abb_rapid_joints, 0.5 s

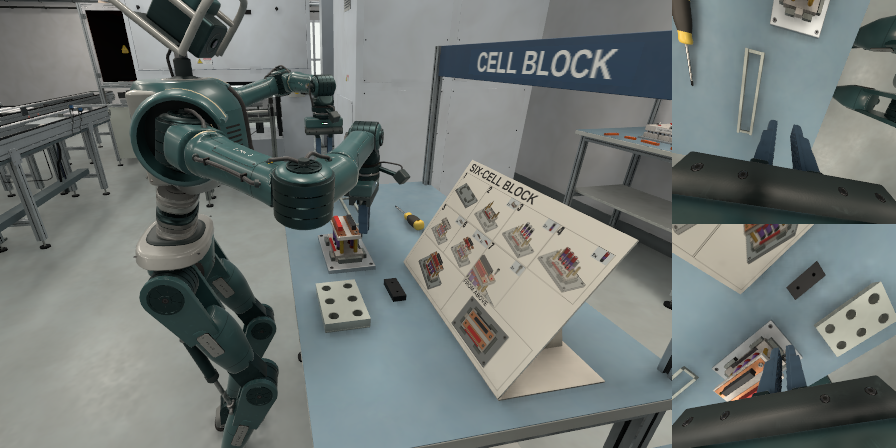R joints 79 53 -78 116 -96 95 -92, 410 -209 126, 1 0 -100, -43 -90 0, 8. L joints 106 47 -96 120 -77 90 -17, 375 160 202, 0 0 -100, -100 0 0, 20. Torso joints 429. Base. Camera 208 -950 484, 16 89 -42, 98 -18 -1
T_ROB_R: MoveAbsJ [78.6,52.6,-78.4,115.6,-95.6,95.0,-92.3], vmax, fine, tool0;
T_ROB_R: g_MoveTo 7.9;
T_ROB_L: MoveAbsJ [106.4,46.7,-95.7,120.3,-77.2,89.8,-17.0], vmax, fine, tool0;
T_ROB_L: g_MoveTo 20.0;
Set_torso [429.3];
Set_base [0.0,0.0,0.0];

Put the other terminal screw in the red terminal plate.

T_ROB_R: MoveAbsJ [78.7,46.1,-78.6,121.9,-94.9,96.8,-79.5], vmax, fine, tool0;
T_ROB_R: g_MoveTo 0.4;
Set_base [-0.1,0.0,0.0];
